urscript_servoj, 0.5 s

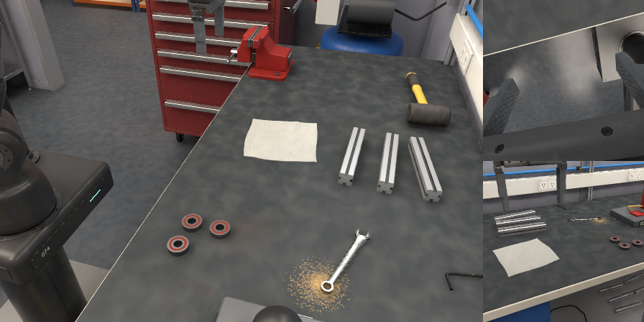R joints -51 10 0 99 0 72 51, 365 389 1095, 0 0 -100, 0 -100 0, 110. Camera 688 -440 1416, -23 76 -61, 96 28 0
servoj([-0.8820, 0.1664, 0.0085, 1.7261, -0.0015, 1.2491, 0.8909])
rq_move(0)

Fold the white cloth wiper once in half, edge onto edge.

servoj([-0.8534, 0.2273, -0.0005, 1.7111, -0.0003, 1.2028, 0.8355])
rq_move(46)
